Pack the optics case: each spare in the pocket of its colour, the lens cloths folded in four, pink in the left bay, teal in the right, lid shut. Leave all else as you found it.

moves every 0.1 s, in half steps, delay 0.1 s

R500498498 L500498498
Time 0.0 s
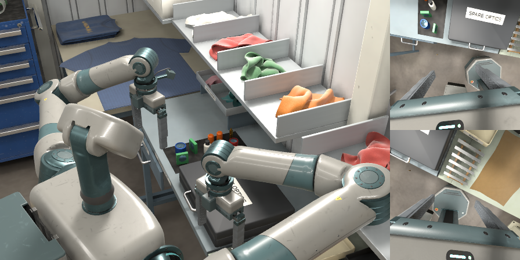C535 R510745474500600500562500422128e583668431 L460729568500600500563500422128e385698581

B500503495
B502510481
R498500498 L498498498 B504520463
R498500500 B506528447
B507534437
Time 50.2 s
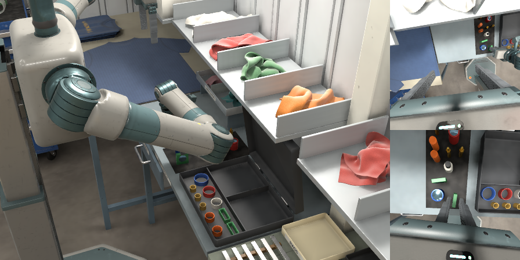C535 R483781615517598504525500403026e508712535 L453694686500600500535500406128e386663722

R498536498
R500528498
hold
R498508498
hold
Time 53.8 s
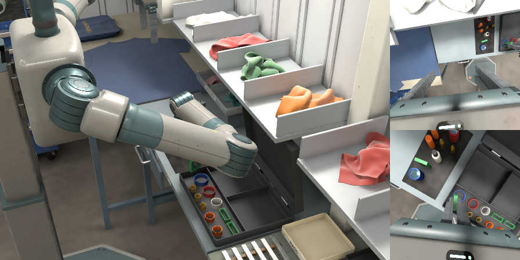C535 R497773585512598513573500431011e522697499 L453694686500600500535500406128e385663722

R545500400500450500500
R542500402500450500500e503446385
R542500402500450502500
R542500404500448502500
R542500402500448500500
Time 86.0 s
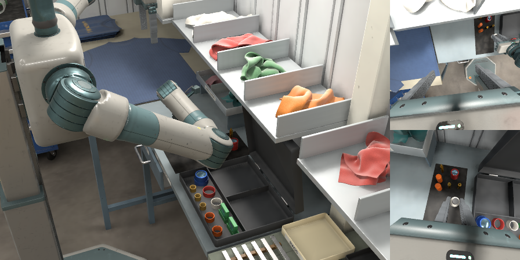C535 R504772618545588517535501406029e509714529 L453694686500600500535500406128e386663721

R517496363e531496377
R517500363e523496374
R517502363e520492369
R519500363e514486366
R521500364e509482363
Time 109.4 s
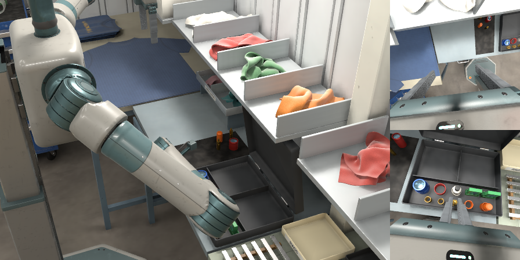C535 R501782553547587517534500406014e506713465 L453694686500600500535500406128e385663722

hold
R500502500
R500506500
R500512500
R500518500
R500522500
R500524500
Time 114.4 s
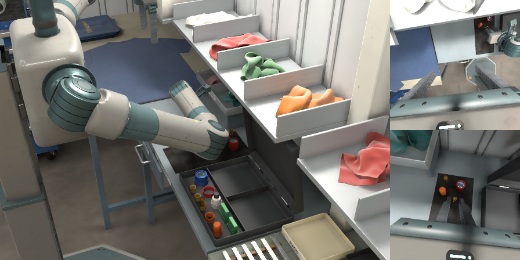C535 R515780635547587517534500406025e505713541 L453694686500600500535500406128e386663721

R506510501
R511520504
R515526505
R515532505
R514532503
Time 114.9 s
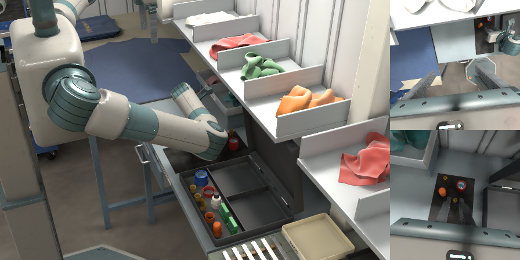C535 R517784636547587517534500406025e504714542 L453694686500600500535500406128e386663721

R510530500
R508522499
R504514499
hold
hold
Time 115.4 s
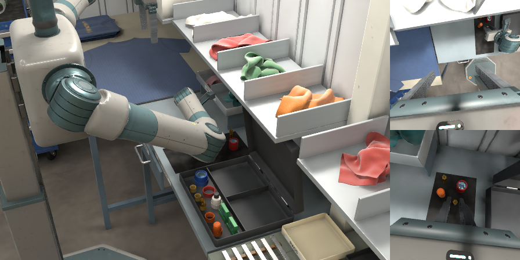C535 R519788636547587517534500406025e502716542 L453694686500600500535500406128e386663722

hold
hold
R498498498500500500495
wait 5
R498498498500500498495
hold
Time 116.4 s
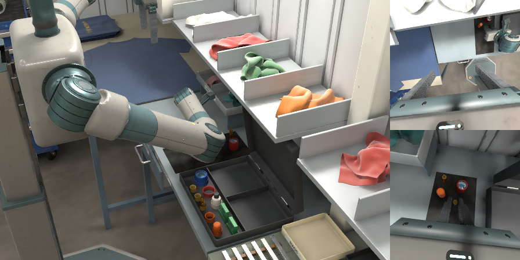C535 R519788636547587517534500406015e502716542 L453694686500600500535500406128e386663722

R498498498500500500495
hold
R500496498502500500495
Re504494503
hold
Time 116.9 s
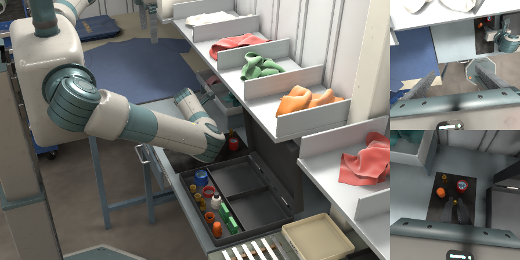C535 R519788636547587518534500406015e502716542 L453694686500600500535500406128e386663722

R498498498500500500500
R498498498
hold
hold
R500486498
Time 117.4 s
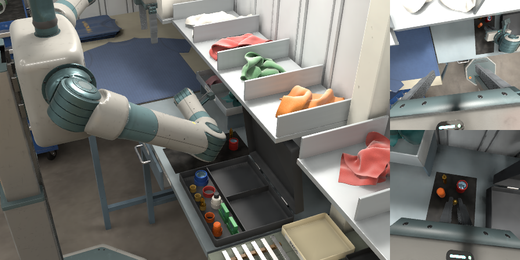C535 R519788636547587518534500406015e503715542 L453694686500600500535500406128e386663722

R498474498
R493456493
R484442487
R467430478
R454428465e519482483
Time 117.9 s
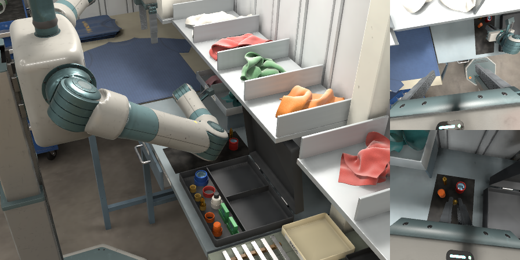C535 R517781635547586518535501406015e505713541 L453694686500600500535500406128e386663722

R448438440e523488465
R453454412e525496443
R459472389e527506421
R466486374e524512405
R470494366e521512398
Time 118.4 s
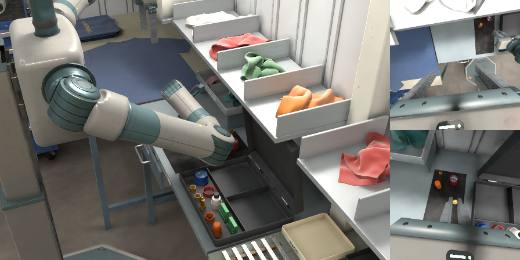C535 R508772620547586518535501406015e510713529 L453694686500600500535500406128e386663721

R472498365e517512393
R472500363e514510391
R474500363e510508390
R474498363e506504387
R474498363e503502385
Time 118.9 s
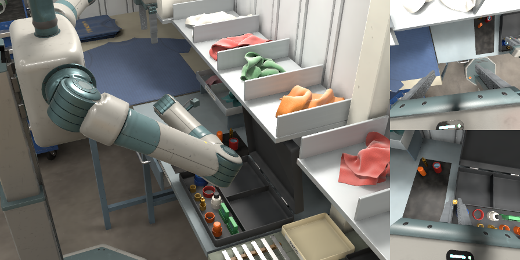C535 R503772594547586518535501406015e512714508 L453694686500600500535500406128e386663722

R472500365e499500386
R473502367e493498385
R474510375e488498388
R478520388e484500397
R482536419e481506423
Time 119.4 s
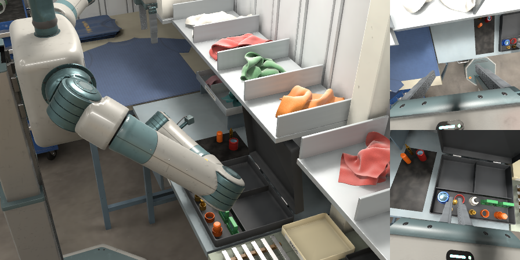C535 R499773570547586518535501406015e511714486 L453694686500600500535500406128e385663722

R490546453
R496544479
R498538491
R499524496
hold
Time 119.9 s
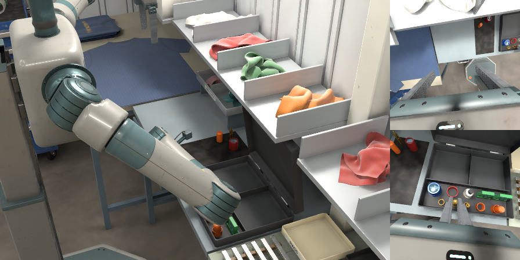C535 R498781564547586517534500406015e508717479 L453694686500600500535500406128e385663722

hold
hold
hold
R498502498
R498506500
R498512498
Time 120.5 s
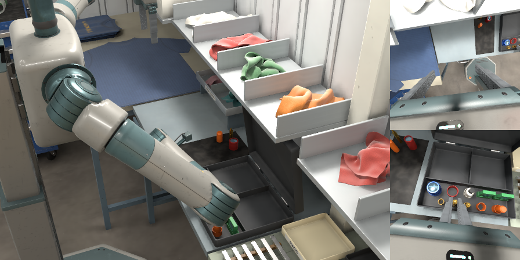C535 R497782564547587518534500406015e507717479 L453694686500600500535500406128e386663722

R500518498
R500522498
R500524498
R498522500
R498518498
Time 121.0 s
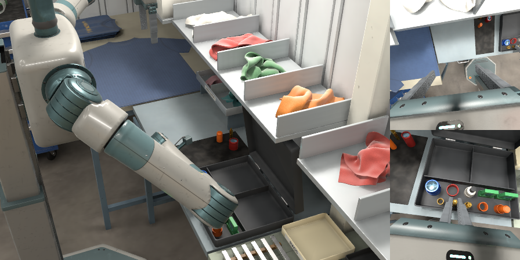C535 R498786564547587518534500406015e506719479 L453694686500600500535500406128e386663722

hold
R498504498
hold
hold
R498500498500500500514
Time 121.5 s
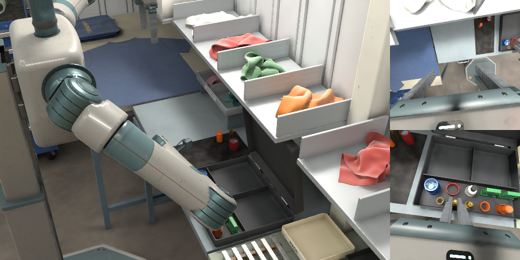C535 R498788564547587518534500406015e505720478 L453694686500600500535500406128e386663722

R498498498500500500510
Re505496505
hold
hold
hold
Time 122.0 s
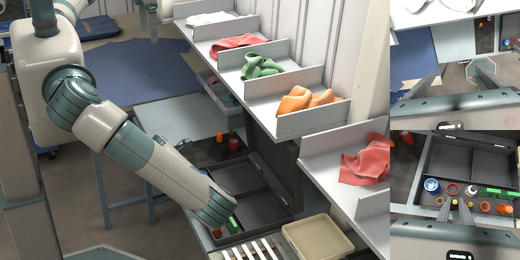C535 R497788564547587517534500406025e506719479 L453694686500600500535500406128e386663722

hold
R498486498500500500510
R498470500
R500446502
R501430508e521474518
R507432538500500498500e526478547
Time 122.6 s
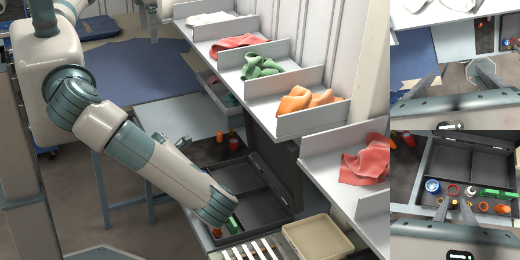C535 R497783565547587517534500406035e508718480 L453694686500600500535500406128e386663722

R511446571500500498500e526486580
R515466606e519498609
R519480628500500498500e512502624
R520490638501500496500e506502631
R521494642503500496500e501500630
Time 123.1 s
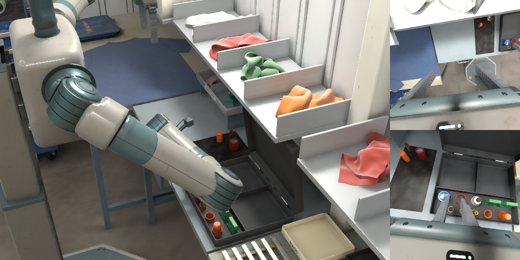C535 R500775581548586517534500406035e511716499 L453694686500600500535500406128e386663722

R521494642e495498627
R519494642503500496500e489496624
R519494642e484494623
R519496642e480490622
R518496644502500498500e476486622
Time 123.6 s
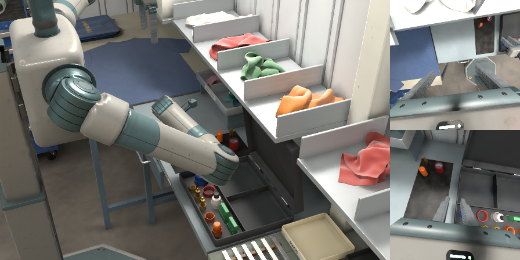C535 R504774608550585518534500406035e509716523 L453694686500600500535500406128e386663721

R521496642503500496500e470484619
R523498642e466480618
R526502637
R533512622
R541522599502498498500
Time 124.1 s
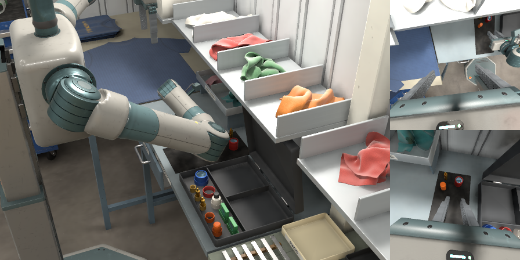C535 R509775636551584518534499406035e503712546 L453694686500600500535500406128e386663721

R544526571
R540524546
R528516523
hold
hold
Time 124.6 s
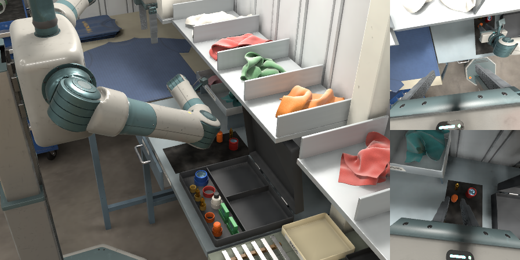C535 R516779648551584518534500406035e499712553 L453694686500600500535500406128e386663721

hold
hold
R502504498
R506512501
R512520502
R515528505e492502509
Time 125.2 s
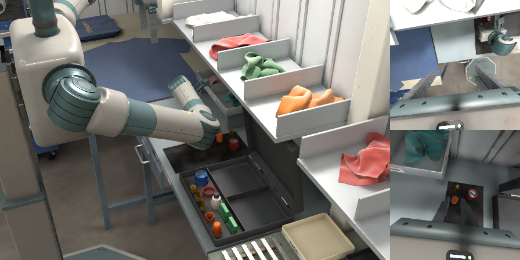C535 R517781649551584519535500406035e498712553 L453694686500600500535500406128e386663721

R516532503
R514532503
R510528500
R506522499
hold
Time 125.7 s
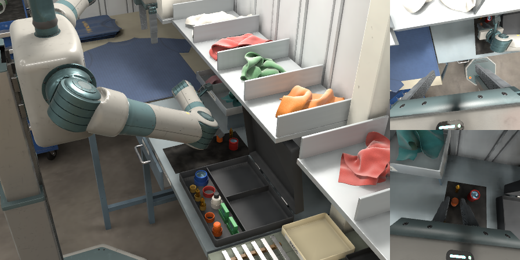C535 R520787650551584519535500406035e497714554 L453694686500600500535500406128e386663721

R502506498
R500500498
hold
hold
R498498498502500500495
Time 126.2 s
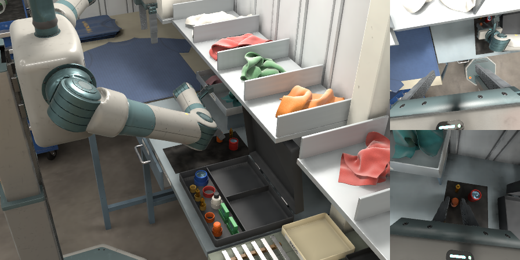C535 R521788650551584519535500406035e496714554 L453694686500600500535500406128e386663721

hold
R498498498500500500495
hold
R500498498500500500495
hold
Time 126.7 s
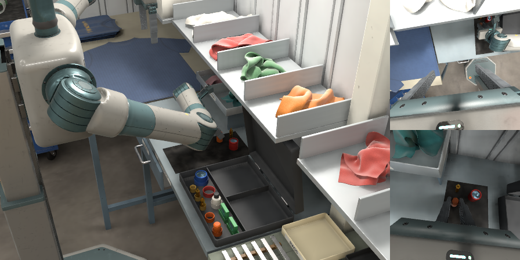C535 R520788650551584519535500406023e496714554 L453694686500600500535500406128e386663721

hold
hold
R498486498500500498495
R497474495
R487456492
R474442485
